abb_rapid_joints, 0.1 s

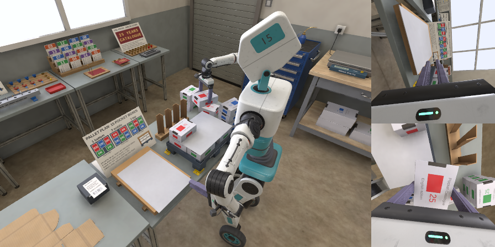R joints 103 45 -97 101 -81 90 -2, 466 -212 283, 0 0 -100, 84 -55 0, 111. L joints -43 92 -60 115 80 88 -115, 236 402 155, 97 -19 -18, 17 -3 98, 19. Torso joints 385. Base. Camera -64 998 1122, 38 -67 -64, -87 -50 0
T_ROB_R: MoveAbsJ [102.6,45.0,-97.1,100.6,-81.0,90.4,-1.7], vmax, fine, tool0;
T_ROB_R: g_MoveTo 110.7;
T_ROB_L: MoveAbsJ [-43.1,91.8,-59.9,114.7,79.7,88.4,-115.1], vmax, fine, tool0;
T_ROB_L: g_MoveTo 19.0;
Set_torso [385.0];
Set_base [0.0,0.0,0.0];

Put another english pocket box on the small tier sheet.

T_ROB_R: MoveAbsJ [100.9,40.5,-97.9,102.1,-82.1,87.8,-5.0], vmax, fine, tool0;
T_ROB_R: g_MoveTo 100.7;
T_ROB_L: MoveAbsJ [-43.1,91.9,-59.9,114.7,79.6,88.5,-115.1], vmax, fine, tool0;
